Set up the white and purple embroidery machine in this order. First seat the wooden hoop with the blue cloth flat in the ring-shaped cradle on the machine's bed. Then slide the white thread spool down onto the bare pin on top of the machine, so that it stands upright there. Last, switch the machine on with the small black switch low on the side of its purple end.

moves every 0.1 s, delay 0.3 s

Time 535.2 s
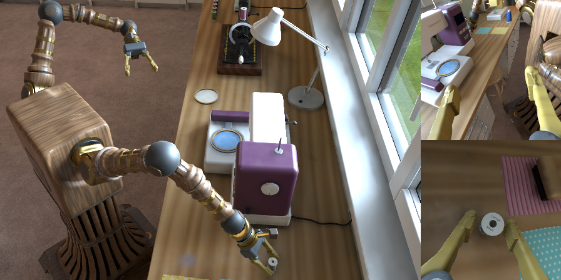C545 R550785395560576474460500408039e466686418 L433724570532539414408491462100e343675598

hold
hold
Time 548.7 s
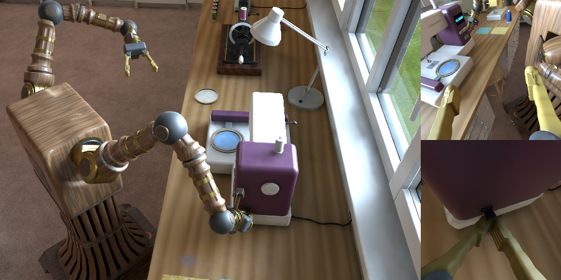C545 R532772433542572555579500439000e470681441 L433724570532539414408491462100e343675598

R482482464500506501540
R479471464499510501530
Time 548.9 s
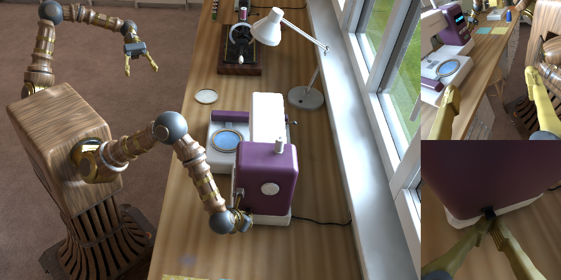C545 R532771432542572555579500439000e470681441 L433724570532539414408491462100e343675598

R477462466499513501540
R477458469499515501526
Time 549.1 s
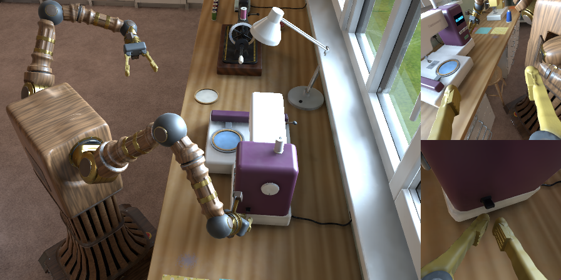C545 R531771429543572555579500439008e469680439 L433724570532539414408491462100e343675598

R479459472499514502522
R483466476499512502500
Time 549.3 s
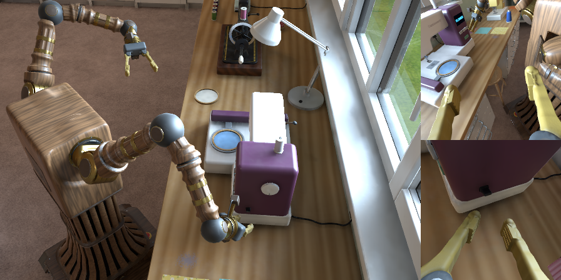C545 R527767422545572553576500435043e467678438 L433724570532539414408491462100e343675598

R487474482499509501500
R492484489
